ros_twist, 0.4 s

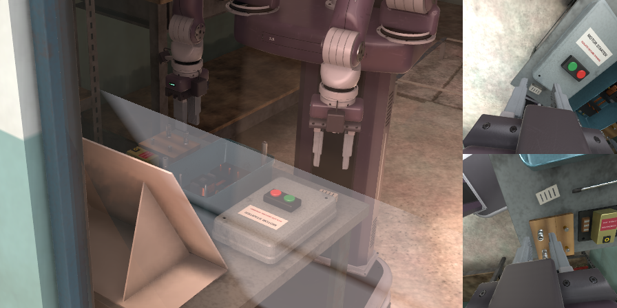R 312 -226 69, -1 0 -100, 98 -21 -1, 32. L 459 174 144, 0 -1 -100, 31 -95 1, 43. Base. Camera 1706 577 827, -79 -39 -46, -45 89 2

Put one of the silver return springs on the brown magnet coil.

right_twist: {linear: {x: -0.001, y: -0.001, z: -0.004}, angular: {x: 0.01, y: 0.00, z: 0.02}}
right_gripper: {position: 0.032}
left_twist: {linear: {x: -0.001, y: 0.017, z: 0.003}, angular: {x: 0.00, y: 0.01, z: 0.02}}
left_gripper: {position: 0.043}
cmd_vel: {linear: {x: 0.000, y: 0.000}, angular: {z: 0.000}}
